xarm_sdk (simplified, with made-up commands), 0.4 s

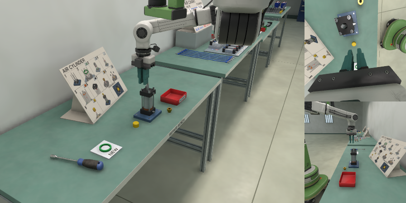R 790 -63 223, 0 1 -100, -96 -28 0, 15. Base. Camera -52 676 684, 65 -61 -45, -68 -73 1
arm.set_servo_cartesian([790.5, -62.6, 223.0, -180.0, 0.4, -73.6])
arm.set_gripper_position(133)
base.move(0.0, 0.0, 0.0)

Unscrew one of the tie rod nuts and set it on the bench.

arm.set_servo_cartesian([817.2, -145.7, 226.9, -179.9, 0.0, -97.5])
base.move(0.1, 0.1, 0.0)
